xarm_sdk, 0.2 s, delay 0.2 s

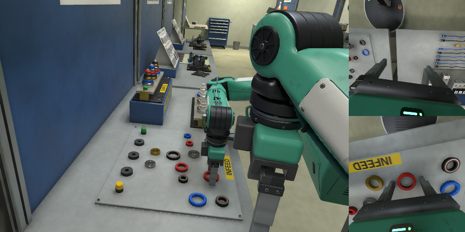R 395 -37 15, -1 0 -100, -16 99 0, 69. L 320 389 293, 0 -1 -100, 0 100 -1, 110. Camera 380 703 537, 19 -90 -40, -97 -24 7
right.set_servo_cartesian([394.9, -36.6, 15.1, 179.8, -0.4, -171.0])
right.set_gripper_position(533)
left.set_servo_cartesian([319.7, 388.6, 292.8, -179.6, 0.0, -179.9])
left.set_gripper_position(850)

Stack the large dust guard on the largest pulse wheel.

right.set_servo_cartesian([394.6, -36.8, 15.0, 179.6, -0.4, -171.0])
right.set_gripper_position(214)
left.set_servo_cartesian([319.5, 388.8, 292.7, -179.6, 0.0, -180.0])
